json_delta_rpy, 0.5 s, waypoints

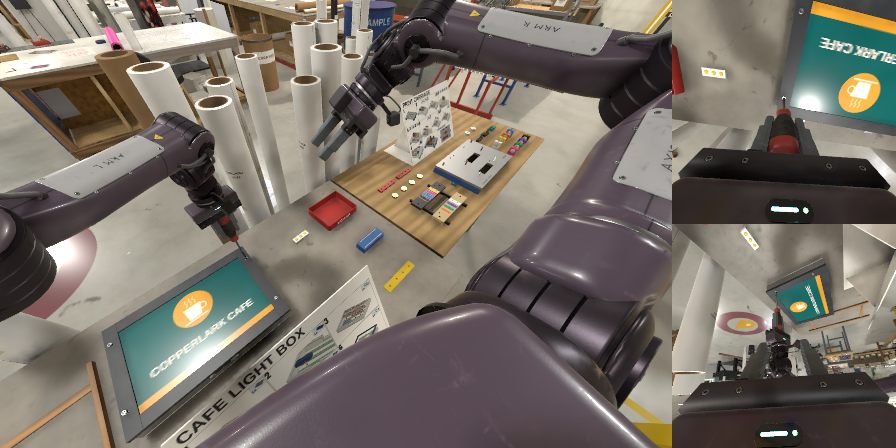R 511 -249 1310, 16 69 -71, -97 23 0, 47. L 602 6 1088, 0 0 -100, -28 96 0, 29. Base. Head -32 50. Camera 122 -44 1580, 54 -34 -77, -53 -85 0

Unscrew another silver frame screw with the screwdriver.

{"right": {"position": {"x": 0.2, "y": 0.6, "z": 0.1}}, "left": {"position": {"x": 0.3, "y": 0.6, "z": 10.1}, "rotation": {"roll": 0.3, "pitch": 0.0, "yaw": -2.0}, "grip": 0.00}, "base": {"forward": -0.2, "left": 0.0, "turn_left": 0.0}}
